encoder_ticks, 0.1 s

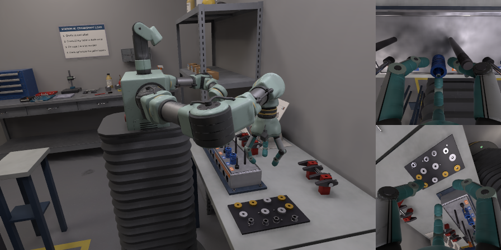R joints 102 75 -93 118 -123 118 64, 390 -395 235, 0 0 -100, -50 87 0, 59, tips 0 -38 146, 32 19 146, -32 19 146. L joints 84 28 -95 124 -132 105 3, 377 84 122, 0 0 -100, 50 -87 0, 39, tips 0 28 146, 24 -14 146, -24 -13 146. Torso joints 453. Base. Camera 34 -1056 625, 15 93 -34, 98 -18 -6
3203,2898,990,3386,646,3385,2774,59,0,-38,146,32,19,146,-32,19,146,3000,2371,972,3461,542,3247,2083,39,0,28,146,24,-14,146,-24,-13,146,453,0,0,2048

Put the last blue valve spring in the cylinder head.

3203,2899,990,3387,646,3385,2774,59,0,-38,146,33,19,147,-32,19,146,3037,2383,996,3479,581,3269,2073,40,0,29,147,24,-14,146,-25,-14,146,453,0,0,2048
